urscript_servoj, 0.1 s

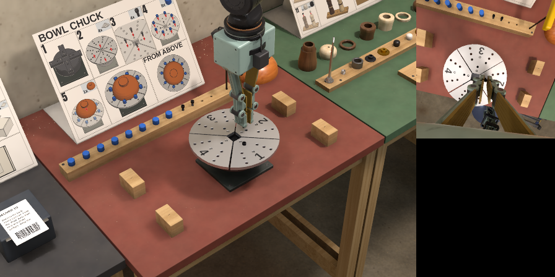R joints -29 33 121 0 26 -166, 588 311 139, 0 0 -100, 27 -96 0, 8. Torso joints 155. Camera -531 977 1192, 67 -34 -65, -47 -88 -3
servoj([-0.5105, 0.5826, 2.1081, -0.0072, 0.4552, -2.9002])
rq_move(243)
set_torso([0.155])

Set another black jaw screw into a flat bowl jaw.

servoj([-0.5109, 0.5803, 2.1188, -0.0074, 0.4464, -2.8995])
rq_move(255)
